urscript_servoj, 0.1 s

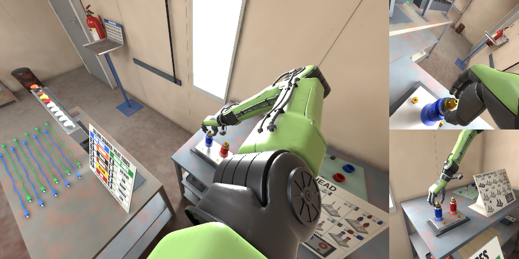R joints -53 88 91 -5 84, 357 -534 986, 0 -10 -99, 100 3 0, 33, tips 15 23 124, 24 72 125, 7 72 125, -10 40 66. Torso joints 894. Base. Head -52 50. Camera 97 -61 1645, 40 -51 -77, -79 -61 0
servoj([-0.9197, 1.5434, 1.5943, -0.0870, 1.4574])
rq_move(166)
set_thumb([0.015, 0.023, 0.124])
set_index([0.024, 0.072, 0.125])
set_middle([0.007, 0.072, 0.125])
set_ring([-0.010, 0.040, 0.066])
set_torso([0.894])
set_base([0.000, 0.000, 0.0000])
set_head([-0.9089, 0.8729])

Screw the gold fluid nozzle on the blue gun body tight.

servoj([-0.9010, 1.5257, 1.5770, -0.0303, 1.3173])
rq_move(180)
set_thumb([0.015, 0.028, 0.124])
set_index([0.024, 0.069, 0.125])
set_middle([0.007, 0.070, 0.124])
set_ring([-0.010, 0.040, 0.065])
set_base([0.000, 0.000, -0.0001])
